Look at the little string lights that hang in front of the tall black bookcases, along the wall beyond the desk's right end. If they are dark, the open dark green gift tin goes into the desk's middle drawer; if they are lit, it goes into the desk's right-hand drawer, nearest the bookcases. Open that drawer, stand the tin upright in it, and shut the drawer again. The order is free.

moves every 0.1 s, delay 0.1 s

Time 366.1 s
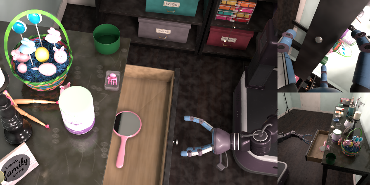C558 R556803389405527513473404504141t500421647i567539646m432539646e633785398

R500469500e501474501
R500470500e501474501
R500472500e500474500
R500471500e501474501
R500472500e501474501
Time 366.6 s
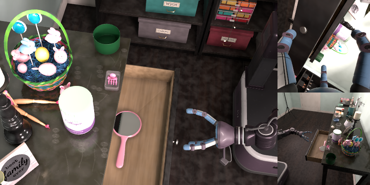C558 R556790389404526513474403504141t500421647i567539646m432539646e633773398

R500472500e501474500
R500472500e501474500
R500471500e501474501
R500471500e501474501
R500471500e501474501
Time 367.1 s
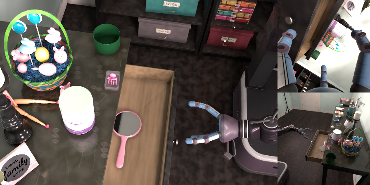C558 R556779389404526513474403503141t500421647i567539646m432539646e633763398

R500471500e501474501
R500471500e501474500
R500471500e500474500
R500472500e500474500
R500472500e500474500
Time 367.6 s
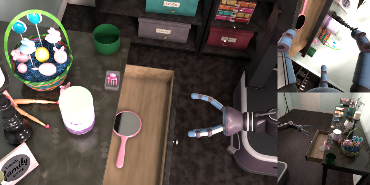C558 R556766389404526513475403503141t500421647i567539646m432539646e633750398

R500473500e500474500
R500472500e500474500
R500471500e500474500
R500471500e500474500
R500471500e500474500
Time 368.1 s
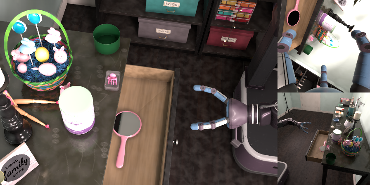C558 R556754389404526513474403504141t500421647i567539646m432539646e633738398

R500472500e500474500
R500472500e500474500
R500472500e500474500
R500474500e500474500
R500478500e499474500
